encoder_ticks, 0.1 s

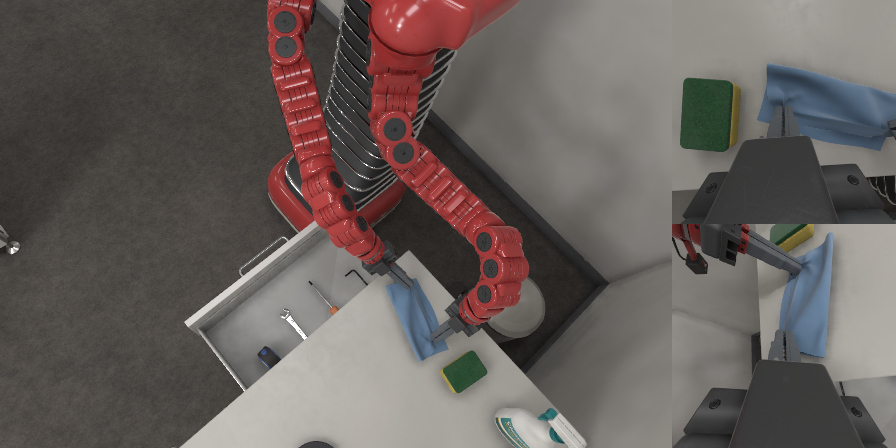R joints -38 24 -13 4 36 -19 -13, 329 534 207, -29 74 -60, 78 -18 -60, 2. L joints 50 17 24 16 59 -38 -61, 360 677 189, 42 -1 -91, -1 -100 0, 2. Torso joints 637. Camera 739 561 1395, -29 -21 -93, -75 66 9
1617,2319,1895,2096,2458,1829,1905,2,2621,2247,2325,2232,2723,1619,1355,2,637

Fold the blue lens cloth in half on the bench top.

1617,2316,1893,2095,2441,1836,1902,0,2620,2247,2324,2231,2718,1621,1352,0,637
